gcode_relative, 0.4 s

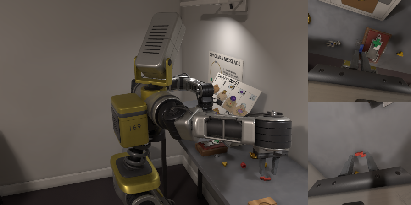R 383 -285 43, 0 0 -100, -97 26 0, 36. L 303 47 77, 0 1 -100, -6 -100 -1, 7. Base. Camera -283 -956 636, 30 89 -33, 94 -33 -4

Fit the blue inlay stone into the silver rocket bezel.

T2 G91 G1 X-1.9 Y-27.3 Z-8.8 A0.1 B-0.1 C-0.6 S0.0
